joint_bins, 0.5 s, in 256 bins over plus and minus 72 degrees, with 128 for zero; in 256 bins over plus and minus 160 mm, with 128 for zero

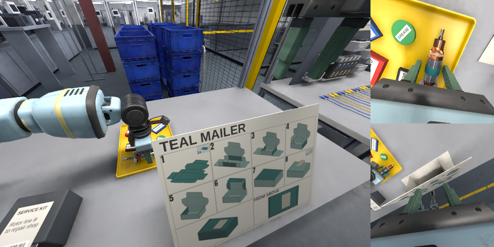R joints 157 38 -83 92 -59 115 -117, 451 -203 359, 0 0 -100, 1 -100 0, 55. L joints 129 34 -102 104 93 -80 -3, 507 141 28, 0 0 -100, -95 -31 0, 53. Torso joints 326. Base. Head 0 41. Camera 224 0 434, 75 0 -66, 0 -100 0

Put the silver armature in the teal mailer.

129 127 128 127 128 129 128 127 129 128 126 128 128 130 128 123 124 128 128 128 128 128
